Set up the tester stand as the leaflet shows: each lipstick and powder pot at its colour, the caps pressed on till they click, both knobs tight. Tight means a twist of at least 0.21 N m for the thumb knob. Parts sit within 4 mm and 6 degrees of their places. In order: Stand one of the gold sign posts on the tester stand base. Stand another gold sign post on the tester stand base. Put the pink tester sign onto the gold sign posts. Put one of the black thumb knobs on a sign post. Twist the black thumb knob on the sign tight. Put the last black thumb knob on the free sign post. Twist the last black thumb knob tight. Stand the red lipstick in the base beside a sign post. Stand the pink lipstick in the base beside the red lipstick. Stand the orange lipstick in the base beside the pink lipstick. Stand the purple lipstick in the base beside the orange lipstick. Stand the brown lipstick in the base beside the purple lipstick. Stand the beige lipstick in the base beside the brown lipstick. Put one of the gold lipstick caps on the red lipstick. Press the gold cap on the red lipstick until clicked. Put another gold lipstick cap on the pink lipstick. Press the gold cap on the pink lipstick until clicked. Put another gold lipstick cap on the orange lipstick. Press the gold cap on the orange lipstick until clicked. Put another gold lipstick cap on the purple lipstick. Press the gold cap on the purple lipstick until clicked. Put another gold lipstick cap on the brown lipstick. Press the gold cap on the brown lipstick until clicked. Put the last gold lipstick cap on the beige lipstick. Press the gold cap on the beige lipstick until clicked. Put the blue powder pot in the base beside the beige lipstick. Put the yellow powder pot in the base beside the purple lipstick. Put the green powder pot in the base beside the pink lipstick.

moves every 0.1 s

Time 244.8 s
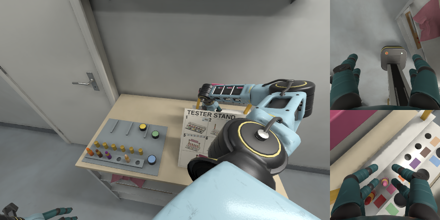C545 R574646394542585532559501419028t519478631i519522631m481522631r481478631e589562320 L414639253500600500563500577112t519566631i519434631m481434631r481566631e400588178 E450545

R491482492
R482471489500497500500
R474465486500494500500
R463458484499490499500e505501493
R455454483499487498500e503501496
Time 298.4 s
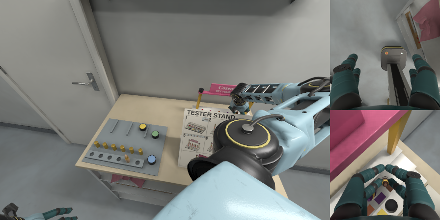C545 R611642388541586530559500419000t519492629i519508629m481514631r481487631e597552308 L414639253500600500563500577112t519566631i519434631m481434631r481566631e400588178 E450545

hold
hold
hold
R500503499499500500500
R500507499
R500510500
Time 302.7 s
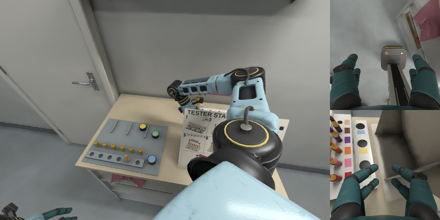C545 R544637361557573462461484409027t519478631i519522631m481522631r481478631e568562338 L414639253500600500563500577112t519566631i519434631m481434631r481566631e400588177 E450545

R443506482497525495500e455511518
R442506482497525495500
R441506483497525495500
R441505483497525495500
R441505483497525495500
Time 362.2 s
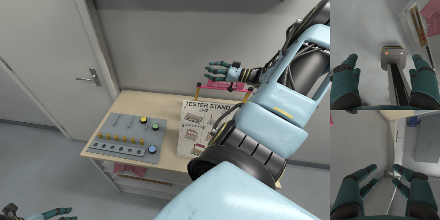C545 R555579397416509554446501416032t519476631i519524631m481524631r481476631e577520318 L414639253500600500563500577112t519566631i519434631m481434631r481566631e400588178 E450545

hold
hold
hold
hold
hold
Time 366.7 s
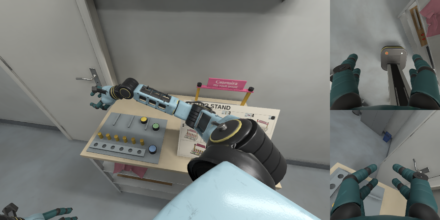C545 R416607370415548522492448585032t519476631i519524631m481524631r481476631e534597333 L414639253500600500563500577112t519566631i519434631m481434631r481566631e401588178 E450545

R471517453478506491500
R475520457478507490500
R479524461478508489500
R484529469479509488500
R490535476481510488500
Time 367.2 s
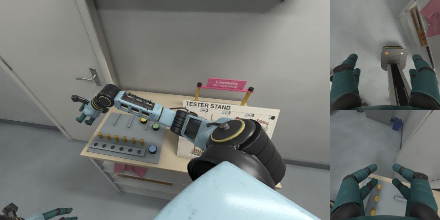C545 R407615355424564513495475597032t519476631i519524631m481524631r481476631e519600328 L414639253500600500563500577112t519566631i519434631m481434631r481566631e401588178 E450545

R497540487483511487500
R504545497485511487500
R512549509488512486500
R517550517491512487500
R519543520495510488500e495498500
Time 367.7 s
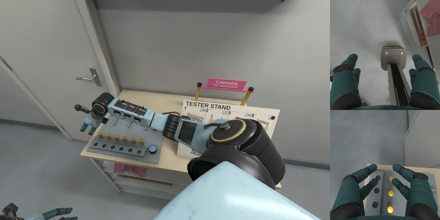C545 R408636353440580508510498599032t519476631i519524631m481524631r481476631e513601325 L414639253500600500563500577112t519566631i519434631m481434631r481566631e401588178 E450545

R517532518497508491500e497497501
R512519512
R507509507
R504503502500501499500
hold
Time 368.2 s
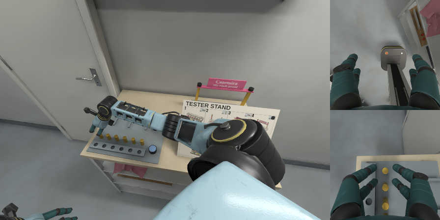C545 R412645358448585509517500599032t519476631i519524631m481524631r481476631e513600325 L414639253500600500563500577112t519566631i519434631m481434631r481566631e401588177 E450545

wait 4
R501499500
hold
hold
R501499500
hold
hold
R493509500
R485519501
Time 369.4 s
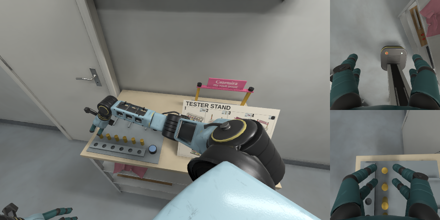C545 R412645358448585509517500598032t519476631i519524631m481524631r481476631e512600325 L414639253500600500563500577112t519566631i519434631m481434631r481566631e401588178 E450545

R482525501
R484523501
R489518501
R493513500
R496508500
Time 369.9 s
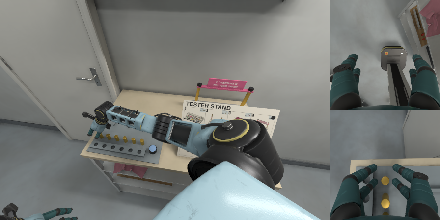C545 R406654359448585509517500599032t519476631i519524631m481524631r481476631e504598321 L414639253500600500563500577112t519566631i519434631m481434631r481566631e401588178 E450545

hold
hold
hold
hold
R501500499t500512500i500489500m500488500r500511500
R501501499
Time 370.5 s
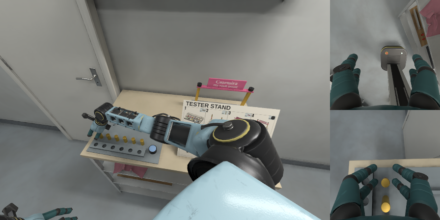C545 R405656359448585509517500598029t519478631i519523631m481523631r481477631e502598321 L414639253500600500563500577112t519566631i519434631m481434631r481566631e401588178 E450545

Rt500502500i500497500m500498500r500502500
Rt500504498i500492497m500493498r500507498
hold
Rt500506499i500492498m500492498r500508498
Ri500495499
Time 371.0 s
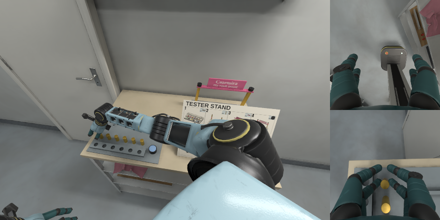C545 R405656359448585509517500598008t519487630i519511629m481515631r481484630e502598320 L414639253500600500563500577112t519566631i519434631m481434631r481566631e401588178 E450545

Rt500502500
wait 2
Rt500499500i500501500m500495498r500505498
Rt500494501i500507502m500501500r500499500
Rt500489501i500513502m500507500r500493500
Rt500488501i500515502m500509500r500492500
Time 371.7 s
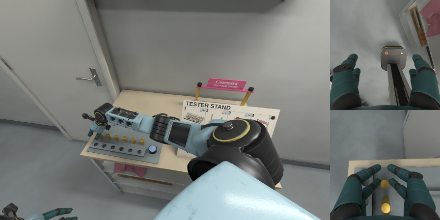C545 R405656359448585509517500598017t519482631i519516630m481518631r481482631e502598321 L414639253500600500563500577112t519566631i519434631m481434631r481566631e401588178 E450545

Ri500511501m500508500r500492500
Rr500496500
Rm500502500
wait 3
R503499499t500511500i500489500m500489500r500511500
R504499498t500503499i500495499m500495499r500504499
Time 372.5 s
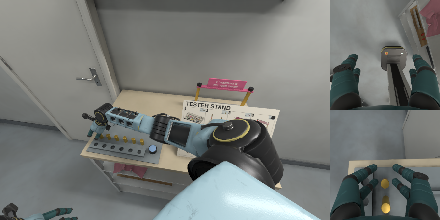C545 R405656359448585509517500598029t519477631i519523631m481523631r481477631e502598321 L414639253500600500563500577112t519566631i519434631m481434631r481566631e401588178 E450545

R504499498t500504500i500496500m500496500r500503500
R503499498t500505500i500495500m500495500r500504500
Rt500504501m500496501r500503501
Rt500505500m500496500
Rt500501499i500498499r500502499
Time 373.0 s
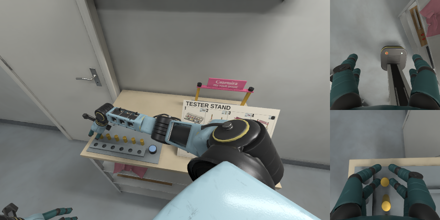C545 R405656359448585509517500598013t519485631i519514631m481517632r481483631e503599321 L414639253500600500563500577112t519566631i519434631m481434631r481566631e401588178 E450545

Rt500503498i500495498m500493497r500506498
hold
Rr500506498
hold
hold
hold
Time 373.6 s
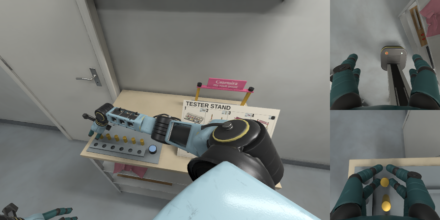C545 R405656359448585509517500598006t519488629i519510629m481516631r481483631e503599321 L414639253500600500563500577112t519566631i519434631m481434631r481566631e401588178 E450545

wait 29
R502498499
R502490499
R502480499
R502471500501499500500
R505467502502498500500
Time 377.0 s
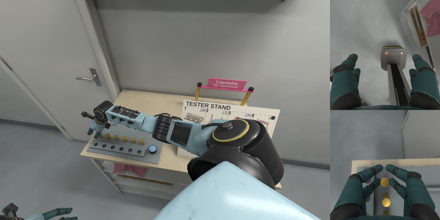C545 R406651358448585509517500599006t519488629i519510629m481516631r481483631e505599322 L414639253500600500563500577112t519566631i519434631m481434631r481566631e401588177 E450545

R514466508506496498500
R523467514511493496500
R532470520516490495500
R537472523519488494500e532494520
R540475525520487493500e534492520
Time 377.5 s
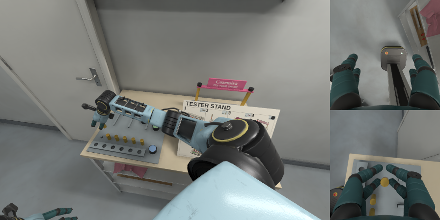C545 R415638365450585518507483598006t519488629i519510629m481516631r481483631e514598328 L414639253500600500563500577112t519566631i519434631m481434631r481566631e401588177 E450545

R540477525521487493500e535490519
R540479525521487492500
R539480525521487492500
R539481524521487492500
R539482523521486492500
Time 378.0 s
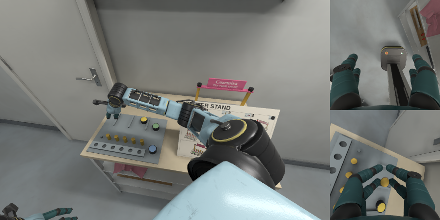C545 R430629375454582535486455588006t519488629i519510629m481516631r481483631e529594335 L414639253500600500563500577112t519566631i519434631m481434631r481566631e401588177 E450545

R538482522520486492500
R537483521520486492500
R536483520520487491500
R534483519520487491500
R532484517519487490500
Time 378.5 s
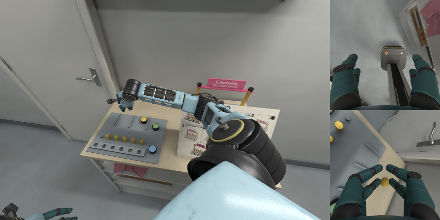C545 R444623384455576547467436570006t519488629i519510629m481516631r481483631e544588338 L414639253500600500563500577112t519566631i519434631m481434631r481566631e400588177 E450545

R531484516519486490500
R530486514519486489500
R529486513519486489500
R527486512518486488500
R526486511518486488500
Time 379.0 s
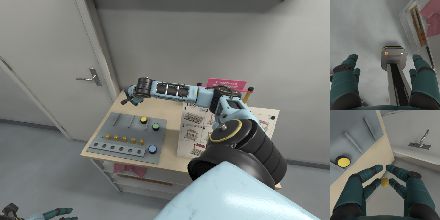C545 R456617391455568558445428542006t519488629i519510629m481516631r481483631e556580339 L414639253500600500563500577112t519566631i519434631m481434631r481566631e400588177 E450545

R524487509518486488500
R523488509518487488500
R522489507518487488500
R521488507518487487500
R520489506518486487500
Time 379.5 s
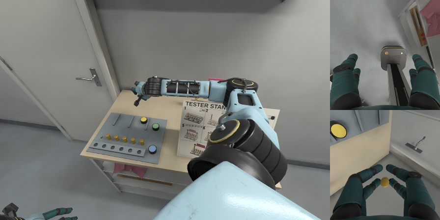C545 R467611396454559566426433508006t519488629i519510629m481516631r481483631e565571338 L414639253500600500563500577112t519566631i519434631m481434631r481566631e400588177 E450545

R520489506518486487500
R519489505517487487500
R519490504517487486500
R518490504517487486500
R517491504517487486500
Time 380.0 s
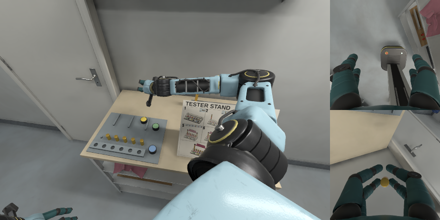C545 R474608398451551571417448480006t519488629i519510629m481516631r481483631e572561335 L414639253500600500563500577112t519566631i519434631m481434631r481566631e400588178 E450545

R517491503517487487500
R517492503517487486500
R517492503517486486500
R517492502517486486500
R518493502517486486500
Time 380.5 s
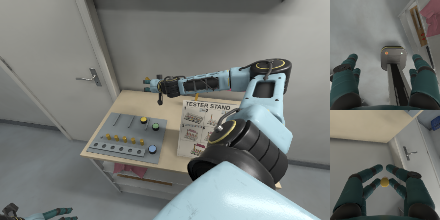C545 R481604401446543572416476451006t519488629i519510629m481516631r481483631e577552332 L414639253500600500563500577112t519566631i519434631m481434631r481566631e400588178 E450545

R519493502516487485500
R520494502516487485500
R520495502515486485500
R521496502515486485500
R521496502515486485500
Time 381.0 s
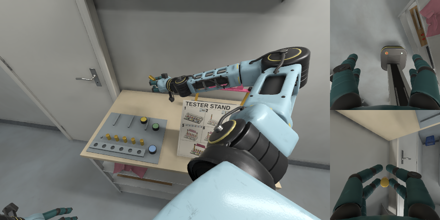C545 R489602402440539570426506433006t519488629i519510629m481516631r481483631e580544329 L414639253500600500563500577112t519566631i519434631m481434631r481566631e400588178 E450545

R522497501514486484500
R523498501514486484500
R524499501514486483500
R524501500513486483500
R524502500513486483500
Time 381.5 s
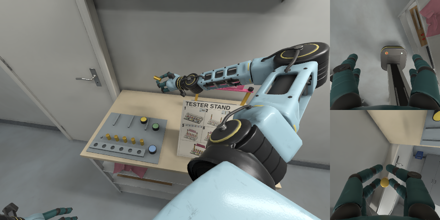C545 R498601403435539565445536424006t519488629i519510629m481516631r481483631e584541324 L414639253500600500563500577112t519566631i519434631m481434631r481566631e400588178 E450545

R524503500512486483500
R525504500512486482500
R525504499511486482500
R526506499511486481500
R526507498510486481500
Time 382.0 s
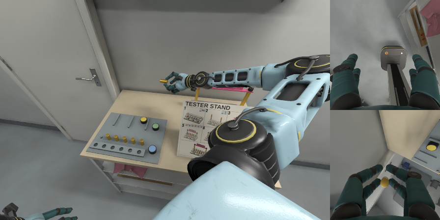C545 R507603403433546559473559424006t519488629i519510629m481515631r481483631e590546318 L414639253500600500563500577112t519566631i519434631m481434631r481566631e400588178 E450545

R526508498510486481500
R525508498510486480500
R525509498509487480500
R525510497509487480500
R525511497509487480500
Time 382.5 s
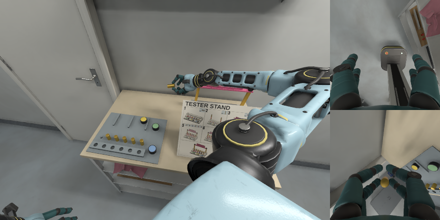C545 R518607403437556553506572431006t519488629i519510629m481515631r481483631e593550314 L414639253500600500563500577112t519566631i519434631m481434631r481566631e400588178 E450545

R525512497508487479500
R525512497508488479500
R525512496508488479500
R524513497508488479500
R524513497508487479500
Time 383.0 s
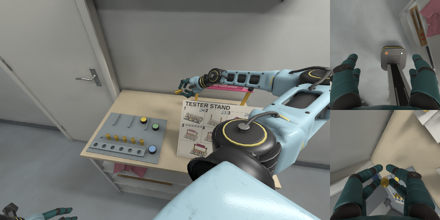C545 R528613402446567550539573444006t519488629i519510629m481515631r481483631e594549312 L414639253500600500563500577112t519566631i519434631m481434631r481566631e400588178 E450545

R523513498507487478500
R524513498507487478500
R523512499507488478500
R523512500507487479500
R523512500507487479500
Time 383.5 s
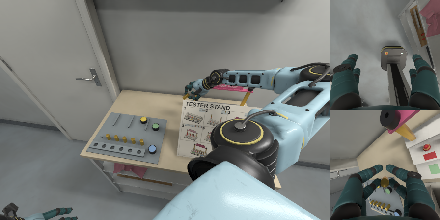C545 R538619402459577549569561461006t519488629i519510629m481515631r481483631e594546312 L414639253500600500563500577112t519566631i519434631m481434631r481566631e400588178 E450545

R523513501507487479500
R523513502507487479500
R521512503506488480500
R515508502504491485500
hold
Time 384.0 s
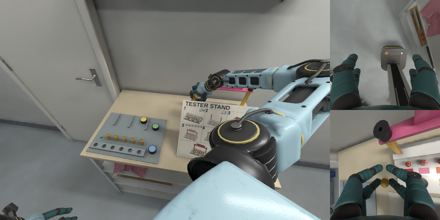C545 R547625403473582550589541480006t519488629i519510629m481515631r481483631e592545314 L414639253500600500563500577112t519566631i519434631m481434631r481566631e400588178 E450545

hold
hold
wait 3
R499499498
hold
hold
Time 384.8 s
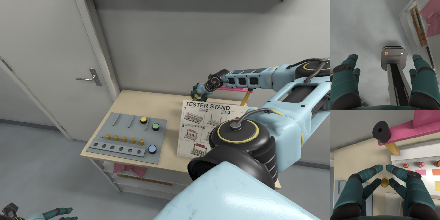C545 R548625403474583550590539482006t519488629i519510629m481515631r481483631e592544314 L414639253500600500563500577112t519566631i519434631m481434631r481566631e400588178 E450545

hold
hold
R506502501502496494500
R512505504504491487500
R517508508505487481500
R518509510505486479500
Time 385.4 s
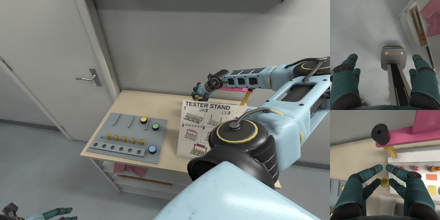C545 R551626405479584551595529490006t519488629i519510629m481515631r481483631e591544316 L414639253500600500563500577112t519566631i519434631m481434631r481566631e400588178 E450545

R517509512505487480500
R514507512504488481500
R511505512503490484500
R508504510502492487500
R505502506501495492500
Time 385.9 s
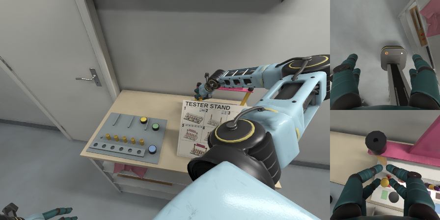C545 R557630410492585552600504507006t519488629i519510629m481515631r481483631e588546320 L414639253500600500563500577112t519566631i519434631m481434631r481566631e400588178 E450545

R502500503501497495500
R501499500
hold
hold
hold
hold
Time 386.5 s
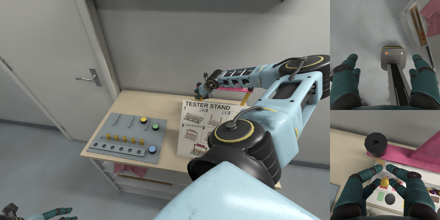C545 R557630411495585553599500510006t519488629i519510629m481515631r481483631e588546321 L414639253500600500563500577112t519566631i519434631m481434631r481566631e400588177 E450545

hold
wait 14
R501500499498500501500
R502501500495500502500
R502501501493500503500
R502501502493500503500
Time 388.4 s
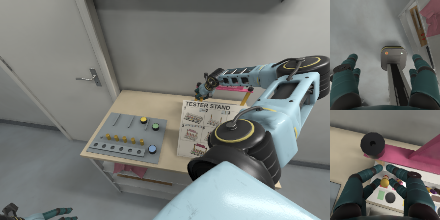C545 R558631412493587548599503510006t519488629i519510629m481515631r481483631e587547322 L414639253500600500563500577112t519566631i519434631m481434631r481566631e400588178 E450545

R501501501495500503500
R500503499
R500508498
R500513498
R501517499
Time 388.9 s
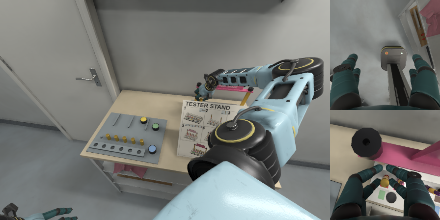C545 R558634412491589545599505510006t519488629i519510629m481515631r481483631e586549323 L414639253500600500563500577112t519566631i519434631m481434631r481566631e400588178 E450545

R501518499
R500516499
R500511499
R500506498
hold
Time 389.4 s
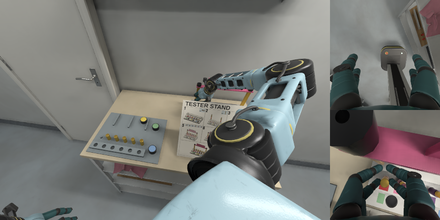C545 R558640412491589545599505510006t519488629i519510629m481515630r481483631e584550325 L414639253500600500563500577112t519566631i519434631m481434631r481566631e400588177 E450545

hold
hold
hold
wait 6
Rt500499500i500501500m500496499r500504498
Rt500495501i500506501m500501500r500500499
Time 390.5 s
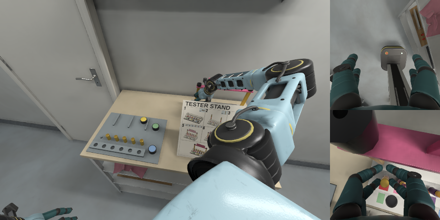C545 R558640412491589545599505510006t519488629i519510629m481515630r481483631e584550325 L414639253500600500563500577112t519566631i519434631m481434631r481566631e400588177 E450545

Rt500490501i500512501m500506500r500495500
Rt500489502i500513502m500509501r500493501
Rt500492501m500508500r500493501
hold
Rm500502500r500498500
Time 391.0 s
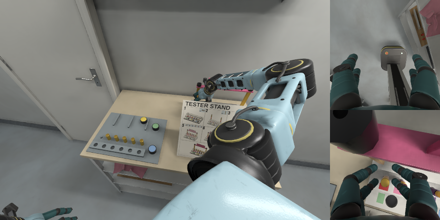C545 R558640412491589545599505510030t519476631i519523631m481524631r481477631e584550325 L414639253500600500563500577112t519566631i519434631m481434631r481566631e400588177 E450545

hold
R500498499
R500497499
R500492499
R499484498
R498480497
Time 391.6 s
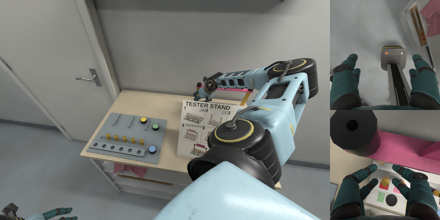C545 R558637412491589545599505510031t519476631i519523631m481524631r481476631e585550325 L414639253500600500563500577112t519566631i519434631m481434631r481566631e400588177 E450545

R498483498
R499489498
hold
hold
hold
hold
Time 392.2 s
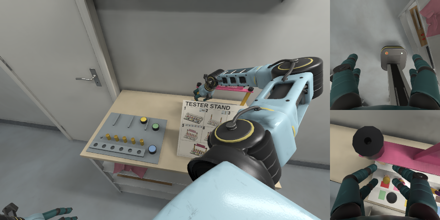C545 R557634412491589545599505510031t519476631i519523631m481524631r481476631e586548323 L414639253500600500563500577112t519566631i519434631m481434631r481566631e400588177 E450545

R501499499t500505500i500495500m500495500r500505500
hold
Rt500505500i500494500m500495500r500505500
R501499499t500505500i500494500m500495500r500505500
Rt500505500i500495500m500495500r500505500
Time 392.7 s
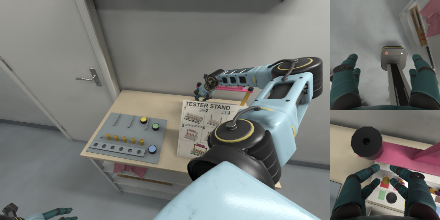C545 R558634412491589545599505510018t519482631i519517631m481518631r481482631e586548323 L414639253500600500563500577112t519566631i519434631m481434631r481566631e400588177 E450545

Rt500505500i500494500m500495500r500505500
Rt500505500i500494500m500495500r500505500
R500500498t500505500i500494500m500495500r500505500
R500502498t500505500i500494500m500495500r500505500
R500503498t500505500i500494500m500495500r500505500
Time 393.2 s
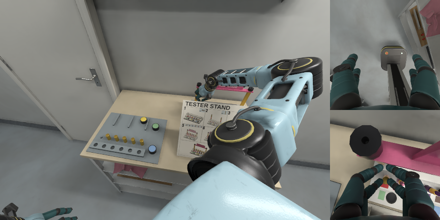C545 R558635412491589545599505510003t519490631i519509631m481511631r481489631e586548323 L414639253500600500563500577112t519566631i519434631m481434631r481566631e400588178 E450545

R500504499t500505500i500494500m500495500r500505500
R500504499t500505500m500495500r500505500
R500505499m500495500r500505500
R500505498t500504498i500493497m500495498r500505498
R500507498t500511494i500483491m500486493r500515492
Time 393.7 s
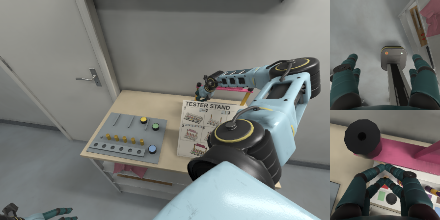C545 R558636412491589545599505510000t519494631i519506632m481505630r481493632e585549325 L414639253500600500563500577112t519566631i519434631m481434631r481566631e400588178 E450545

R500509499t500518490i500473483m500477486r500526484
Rt500521487i500468478m500472481r500531479
Rt500521488m500473482r500530480
hold
hold
R501495499t500517490i500473481m500477485r500526483
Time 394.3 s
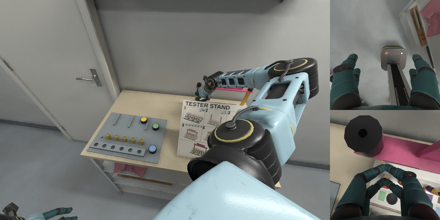C545 R558636413491589545599505510000t519496630i519505631m481504629r481494631e585550326 L414640253500600500563500577112t519566631i519434631m481434631r481566631e400588179 E450545

R500483498t500503497i500490492m500493495r500510493
R499476498501499500500t500486501i500511499m500513501r500489500
R497475495501499501500t500481501i500519500m500520502r500482501
R492486487500498503500
R484499481498497505500r500488501e505500494
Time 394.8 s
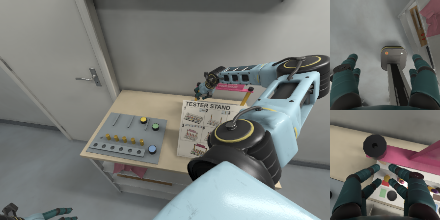C545 R557630411490589545599506511017t519482631i519515630m481516630r481484631e587546321 L414639253500600500563500577112t519566631i519434631m481434631r481566631e400588177 E450545

R474512477497495506500
R465519477496492505500
R454520481497487504500
R444517487497483502500
R436511493498479500500
